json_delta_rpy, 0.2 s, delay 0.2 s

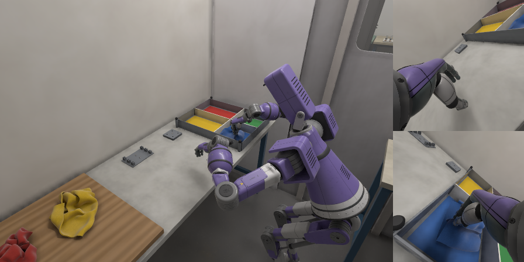R 551 -196 869, 4 0 -100, 99 14 4, 0, tips 15 40 126, 21 53 126, 4 50 127, -12 47 122. L 534 186 903, 15 -4 -99, -95 26 -15, 59, tips 14 -10 124, 21 -84 125, 4 -84 125, -13 -85 121. Base. Camera -105 1083 1760, 52 -67 -52, -80 -60 -2

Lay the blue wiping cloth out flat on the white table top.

{"right": {"position": {"x": 0.8, "y": 0.1, "z": 20.0}, "rotation": {"roll": 0.3, "pitch": -2.4, "yaw": 0.3}}, "left": {"position": {"x": 0.6, "y": 4.4, "z": 4.6}, "rotation": {"roll": -2.3, "pitch": 0.8, "yaw": 0.0}}}
